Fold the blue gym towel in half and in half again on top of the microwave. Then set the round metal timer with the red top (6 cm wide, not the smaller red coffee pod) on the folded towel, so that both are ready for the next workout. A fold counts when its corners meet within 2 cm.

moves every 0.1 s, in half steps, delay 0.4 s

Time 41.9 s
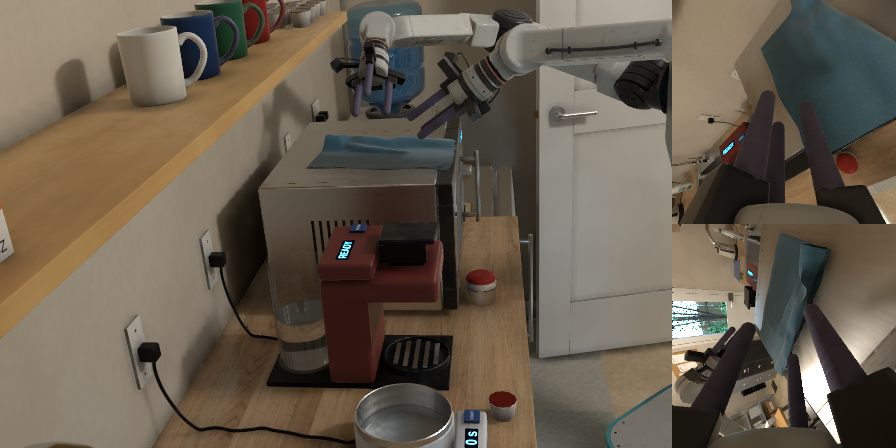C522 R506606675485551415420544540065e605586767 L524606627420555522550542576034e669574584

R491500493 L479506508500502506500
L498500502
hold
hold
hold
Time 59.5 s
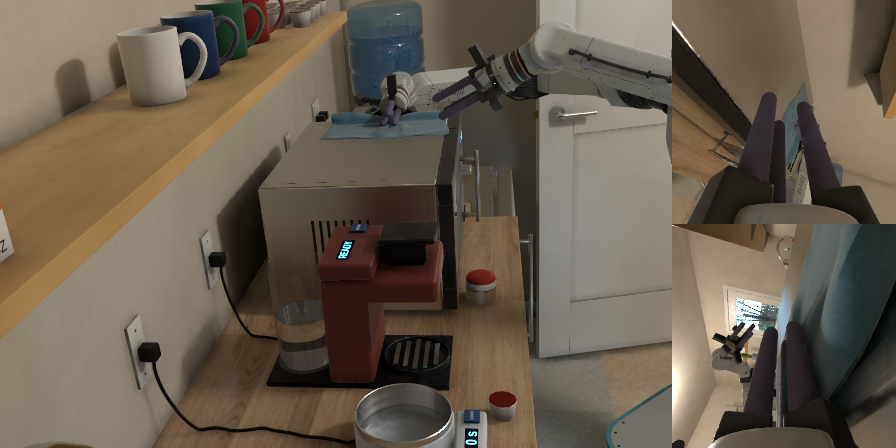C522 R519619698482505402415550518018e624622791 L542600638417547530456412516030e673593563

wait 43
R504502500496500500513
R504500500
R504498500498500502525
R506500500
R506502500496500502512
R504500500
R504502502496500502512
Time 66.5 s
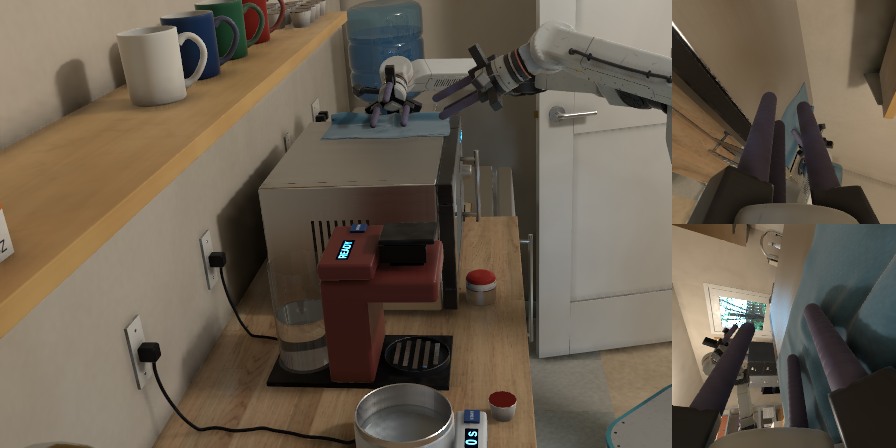C522 R518617697482517403416549524059e622619791 L542600638417547530456412516030e673593563

R504504502
R504502500500500500494
R504504500
R504502500500500500494
R504504500
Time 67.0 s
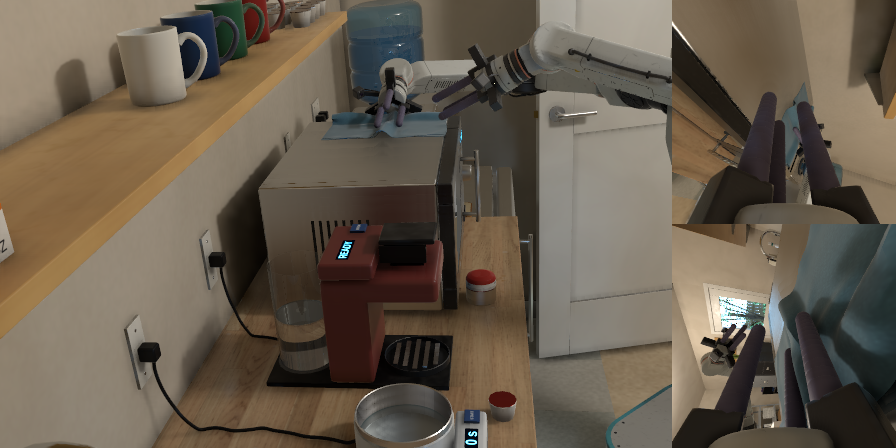C522 R518618697482517403416549524044e622619791 L542600639417547530456412516030e673593563

R504502500502500500494
R504504500
R504502500500500502494
R504504500
R504502500500500500493
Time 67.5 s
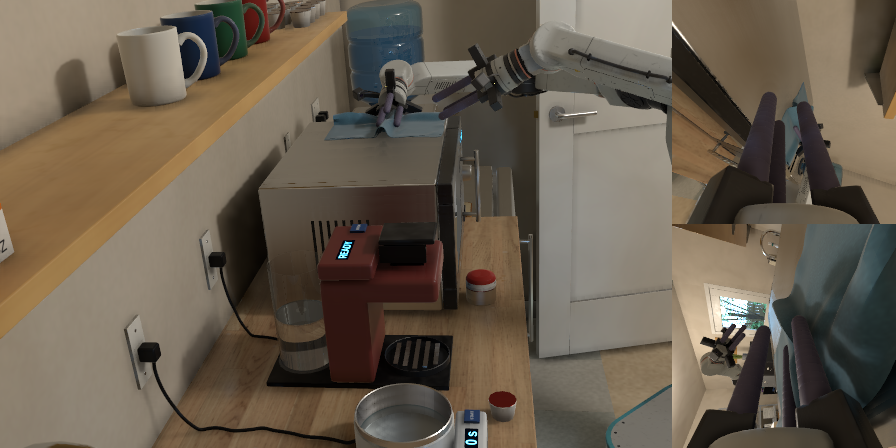C522 R518619697482517403417550524025e623620791 L542600639417547530456412516030e673593563

R504504502
R504502502
hold
R504502500502500500494
R504504500502500500494
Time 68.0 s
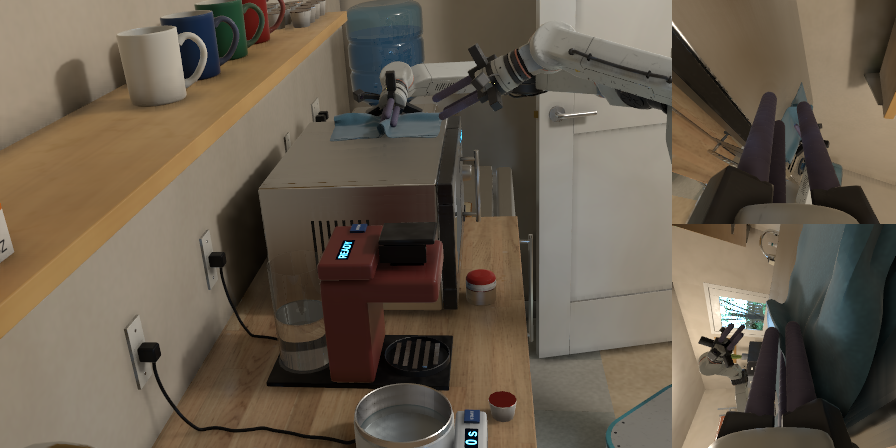C522 R518620697482517403416549524012e623620791 L542600638417547530456412516030e673593563

R504502500502500500495
R504502500502500500495
R504502500500500500495
hold
R504500500
hold
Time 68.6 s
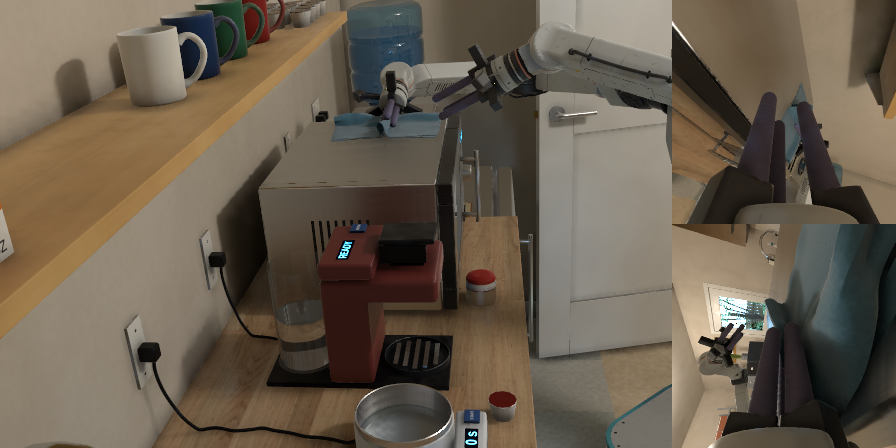C522 R518620697482517403416549524009e623620791 L542600639417547530456412516030e673593563

hold
R504498500
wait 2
R504488502497502488500
R504476504494504478500
R504468504492504475500
R506468502490504469500
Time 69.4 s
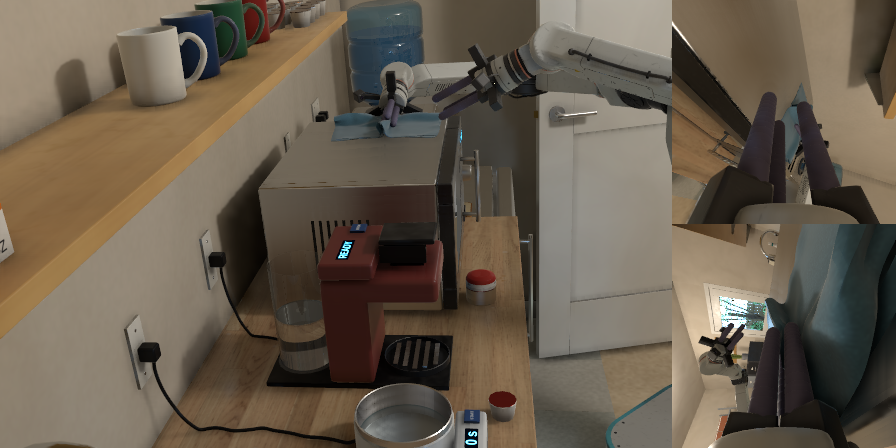C522 R518620697482517403416549524009e623620791 L542600639417547530456412516030e673593563

R506476500486508451500
R504488498485510433500
R504496500486510425500
R504498500486510423500
R506498500486512423500
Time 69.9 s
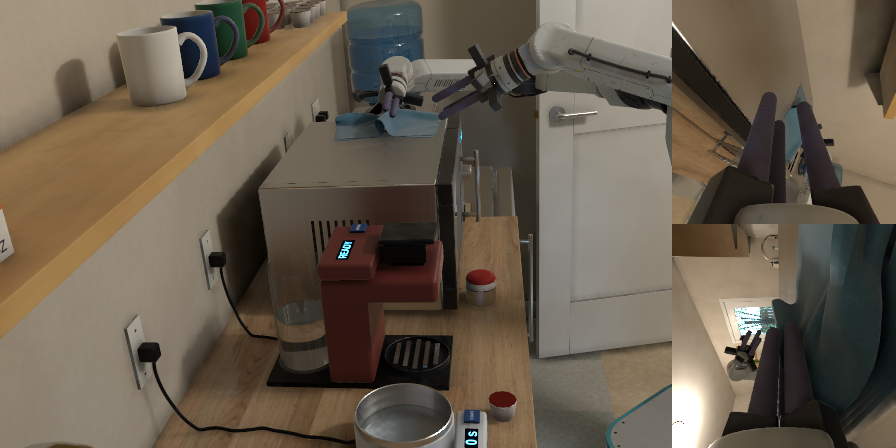C522 R518614698482514403438575522009e623620791 L542600639417547530456412516030e673593563

R506496500486512425500
R504496500484510425500
R504496498484510423500
R504498498486510423500
R504490500489510435500
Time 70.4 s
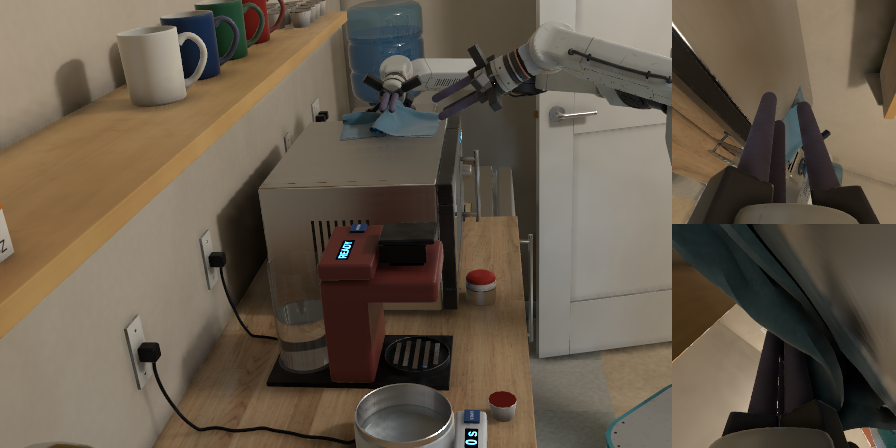C522 R518614698482514403507599513008e623620791 L542600639417547530456412516030e673593563

R506474502491506461500
R506462502495502480500
R506458500495502488500
R506456500495502490500
R506454500
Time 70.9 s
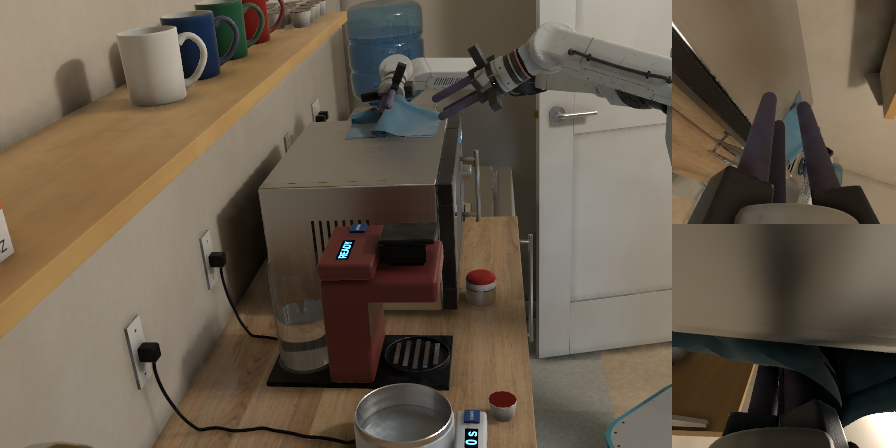C522 R518612698482513403564577499008e623619791 L542600639417547530456412516030e673593563

R506450500498500496500
R508448499498500496500
R512448499498500498500
R520448498498500500500
R526450496
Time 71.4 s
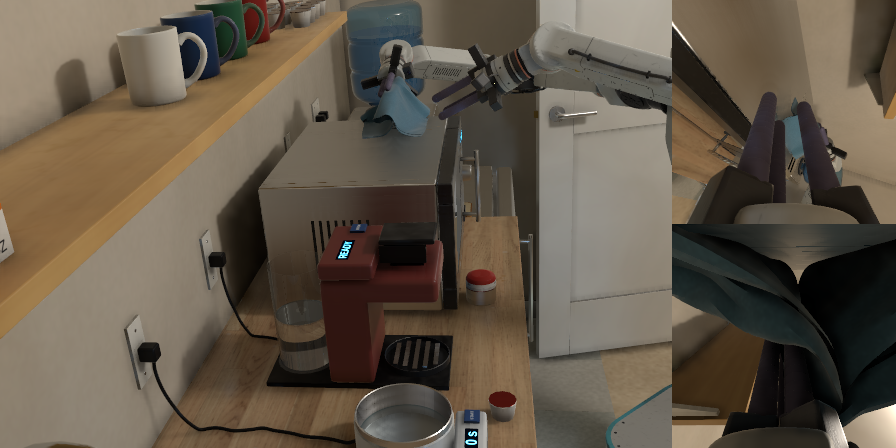C522 R519600698482512402570571496008e622617790 L542600639417547530456412516030e673593563

R528450496
R526458496
R516474499
R508492499
hold
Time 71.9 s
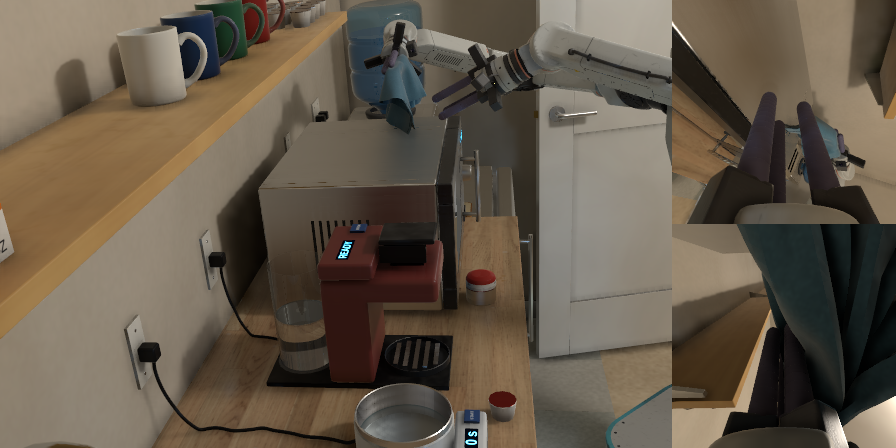C522 R523587698482511402571570495008e622616790 L542600639417547530456412516030e673593563

hold
hold
hold
hold
hold
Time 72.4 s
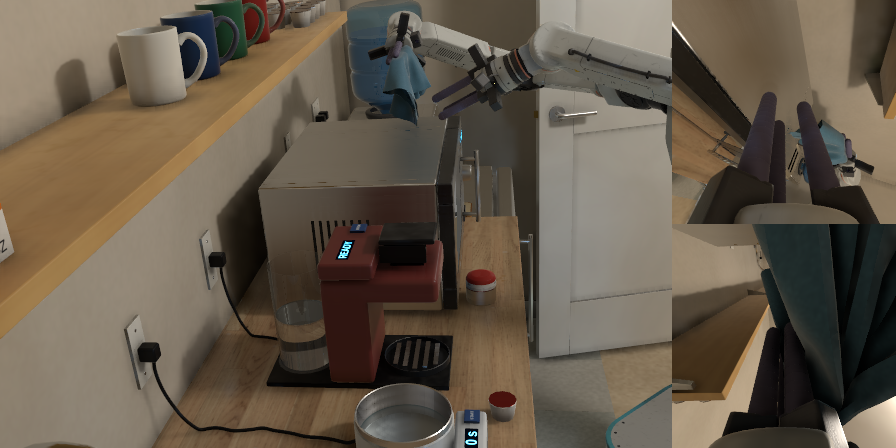C522 R525584698482511402571570495008e622616790 L542600639417547530456412516030e673593563

hold
hold
hold
hold
hold
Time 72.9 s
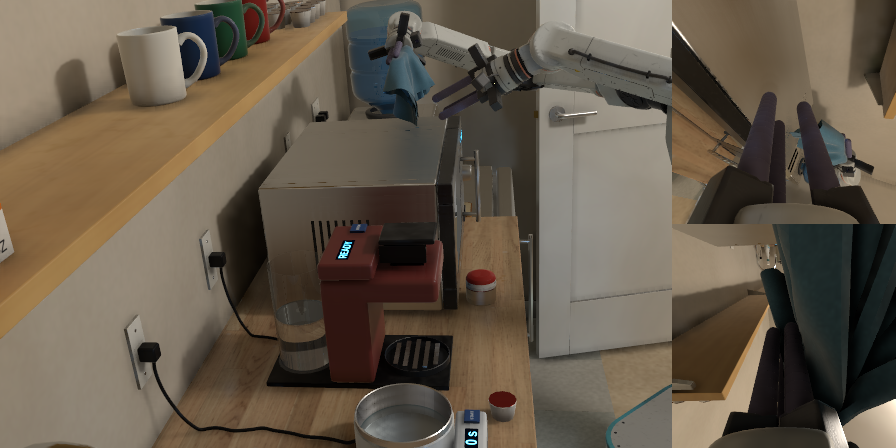C522 R525584698482511402571571495008e622616790 L542600638417547530456412516030e673593563

hold
hold
hold
hold
hold
